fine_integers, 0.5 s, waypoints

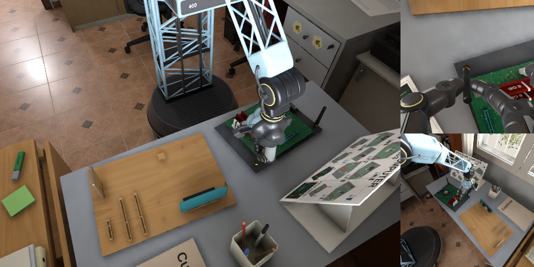R 804 -135 841, -4 1 -100, -98 21 4, 6, tips 0 -16 175, 30 94 176, 0 13 178, -30 95 176. Camera 1146 -508 1552, -55 27 -79, 45 89 -1
80448,-13508,84118,19600,-24281,-492,614,0,-1634,17525,3034,9416,17635,0,1310,17784,-3034,9520,17589

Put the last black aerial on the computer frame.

80370,-13470,83801,17982,-25533,-495,0,0,-608,17141,3034,9405,17638,0,-379,17090,-3034,9508,17593
